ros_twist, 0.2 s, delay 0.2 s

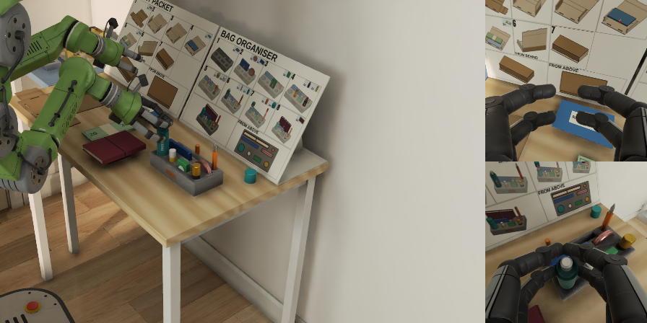R 499 -46 112, 74 -30 -60, -37 -93 1, 0, tips 18 -10 142, 18 3 140, -18 21 146, -18 -20 146. L 553 274 158, 76 31 -57, 38 -93 0, 24, tips 18 20 131, 18 -20 131, -18 -20 131, -18 20 131. Base. Camera -134 -1261 878, 50 69 -53, 83 -56 6

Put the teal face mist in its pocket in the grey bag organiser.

right_twist: {linear: {x: 0.000, y: 0.002, z: -0.058}, angular: {x: 0.00, y: 0.00, z: 0.00}}
right_gripper: {position: 0.000}
right_thumb: {thumb_x: 0.000, thumb_y: 0.000, thumb_z: 0.000}
right_index: {index_x: 0.000, index_y: 0.000, index_z: 0.000}
right_middle: {middle_x: 0.000, middle_y: 0.000, middle_z: 0.000}
right_ring: {ring_x: 0.000, ring_y: 0.000, ring_z: 0.000}
left_twist: {linear: {x: 0.000, y: 0.000, z: 0.000}, angular: {x: 0.00, y: 0.00, z: 0.00}}
left_gripper: {position: 0.024}
left_thumb: {thumb_x: 0.000, thumb_y: 0.000, thumb_z: 0.000}
left_index: {index_x: 0.000, index_y: 0.000, index_z: 0.000}
left_middle: {middle_x: 0.000, middle_y: 0.000, middle_z: 0.000}
left_ring: {ring_x: 0.000, ring_y: 0.000, ring_z: 0.000}
cmd_vel: {linear: {x: 0.000, y: 0.000}, angular: {z: 0.00}}
